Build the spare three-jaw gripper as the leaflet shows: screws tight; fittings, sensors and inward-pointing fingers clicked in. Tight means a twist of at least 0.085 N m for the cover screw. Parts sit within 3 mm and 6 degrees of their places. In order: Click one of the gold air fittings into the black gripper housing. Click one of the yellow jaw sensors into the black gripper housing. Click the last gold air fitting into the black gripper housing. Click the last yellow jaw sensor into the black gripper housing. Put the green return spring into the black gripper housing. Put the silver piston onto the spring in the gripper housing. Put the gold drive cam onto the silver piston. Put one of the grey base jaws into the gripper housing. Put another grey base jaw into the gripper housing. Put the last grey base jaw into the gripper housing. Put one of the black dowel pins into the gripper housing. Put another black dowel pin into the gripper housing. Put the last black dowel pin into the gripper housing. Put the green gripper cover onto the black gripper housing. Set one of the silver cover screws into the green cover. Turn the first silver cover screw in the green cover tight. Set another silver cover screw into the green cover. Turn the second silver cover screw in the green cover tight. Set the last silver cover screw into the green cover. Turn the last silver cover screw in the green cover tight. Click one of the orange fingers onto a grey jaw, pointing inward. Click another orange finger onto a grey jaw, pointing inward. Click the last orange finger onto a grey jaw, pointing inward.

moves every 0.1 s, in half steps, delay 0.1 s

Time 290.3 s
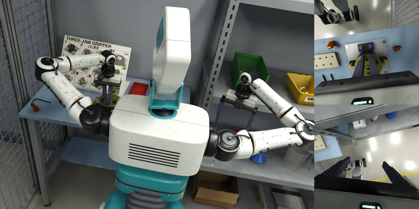C536 R612702498500600499588500453128e657659442 L461724547501600500400501492015e406650496

L500500500500388500500e503490500
L500498500500390500500
L500498500500390500500
L500502500500388500500
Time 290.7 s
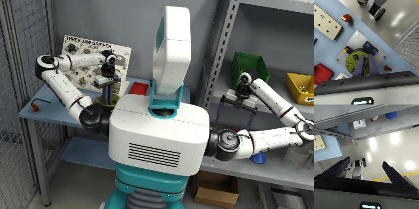C536 R612702498500600499588500453128e657659442 L461724548501600501439501421015e406648496

L500502500500388500500e504488498
L500502500500396500484
L500500500498424499500
L500500500498456499500
